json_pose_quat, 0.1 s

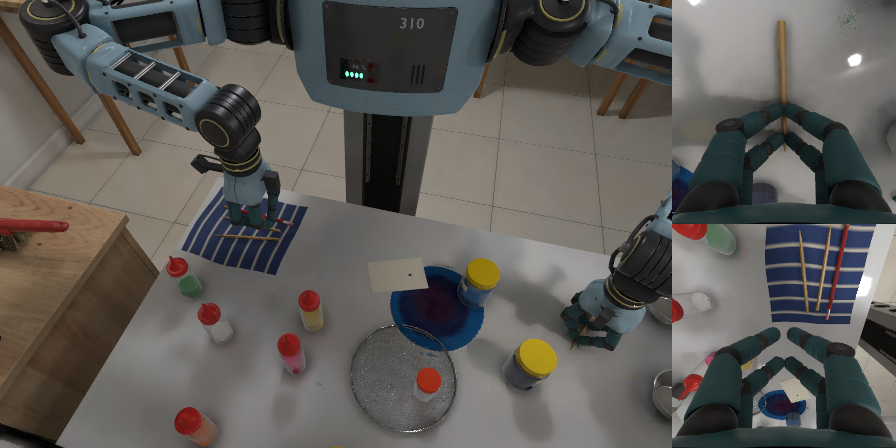R 316 -189 150, 0 0 -100, -99 11 0, 6, tips 19 -11 131, 19 11 131, -19 7 130, -19 -7 130. L 372 397 15, 1 0 -100, 58 82 1, 0, tips 18 7 131, 19 -8 131, -19 -7 131, -19 8 131. Base. Camera 730 46 735, -58 -14 -80, -18 98 -4
{"right": {"position": [0.316, -0.189, 0.150], "rotation": [0.002, -0.668, 0.744, 0.000], "gripper": 0.006, "thumb": [0.019, -0.011, 0.131], "index": [0.019, 0.011, 0.131], "middle": [-0.019, 0.007, 0.130], "ring": [-0.019, -0.007, 0.130]}, "left": {"position": [0.372, 0.397, 0.015], "rotation": [0.003, 0.304, 0.953, 0.003], "gripper": 0.000, "thumb": [0.018, 0.007, 0.131], "index": [0.019, -0.008, 0.131], "middle": [-0.019, -0.007, 0.131], "ring": [-0.019, 0.008, 0.131]}, "base": [0.000, 0.000, 0.000]}

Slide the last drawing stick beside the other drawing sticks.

{"right": {"ring": [-0.019, -0.006, 0.130]}, "left": {"position": [0.345, 0.396, 0.013], "rotation": [-0.002, 0.390, 0.921, -0.002], "thumb": [0.019, 0.006, 0.131], "index": [0.019, -0.005, 0.131], "middle": [-0.019, -0.006, 0.130], "ring": [-0.019, 0.006, 0.130]}}
